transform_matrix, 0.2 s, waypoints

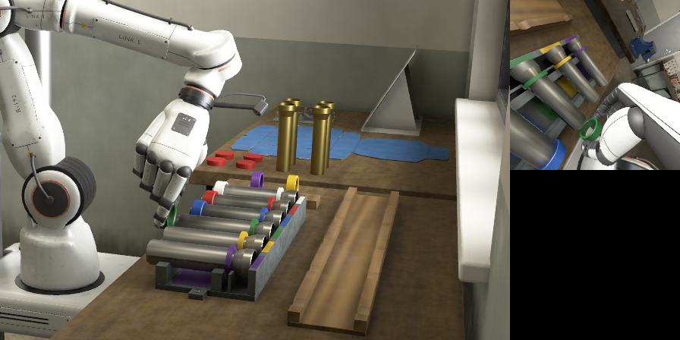R 285 -34 68, -31 19 -93, 1 -98 -20, 30, tips 22 31 177, 22 101 178, 9 64 89, -15 61 80, -31 59 73. Camera 750 -1450 495, -20 95 -23, 97 22 5
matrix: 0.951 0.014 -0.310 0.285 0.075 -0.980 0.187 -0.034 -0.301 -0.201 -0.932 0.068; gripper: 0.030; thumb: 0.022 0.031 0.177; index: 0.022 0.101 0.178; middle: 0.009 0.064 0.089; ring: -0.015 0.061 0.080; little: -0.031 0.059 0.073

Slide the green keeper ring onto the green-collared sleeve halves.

matrix: 0.951 0.016 -0.308 0.286 0.076 -0.980 0.184 -0.034 -0.299 -0.199 -0.934 0.054; gripper: 0.014; thumb: 0.022 0.044 0.174; index: 0.023 0.088 0.176; ring: -0.015 0.062 0.079; little: -0.030 0.059 0.073
